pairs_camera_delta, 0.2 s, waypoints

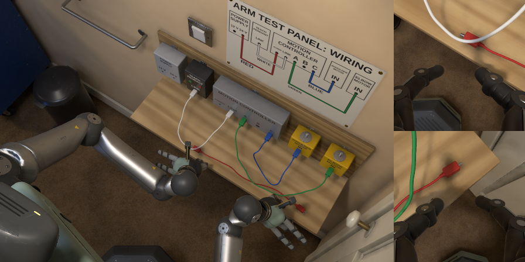R 283 265 1337, 61 21 76, 32 82 -48, 38, tips 0 -29 145, 23 103 129, 0 27 147, -23 102 129. L -26 101 1427, 4 -21 98, 99 11 -1, 38, tips 0 29 145, 23 -103 129, 0 -27 146, -23 -102 130. Base. Camera 1395, -5 -42 -91

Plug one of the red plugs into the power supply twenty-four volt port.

R: position x=+17 y=+1 z=+24 rotation rx=+0.5 ry=+4.3 rz=+4.0 grip=-1 thumb thumb_x=+0 thumb_y=+0 thumb_z=+0 index index_x=+0 index_y=+0 index_z=+0 middle middle_x=+0 middle_y=+0 middle_z=+0 ring ring_x=+0 ring_y=+0 ring_z=+0 | L: position x=+15 y=-1 z=+25 rotation rx=+2.0 ry=-3.3 rz=-6.0 grip=-1 thumb thumb_x=+0 thumb_y=+0 thumb_z=-1 index index_x=+0 index_y=+0 index_z=+0 middle middle_x=+0 middle_y=+0 middle_z=+0 ring ring_x=+0 ring_y=-2 ring_z=-1 | base forward=+0 left=+0 turn_left=+0.0
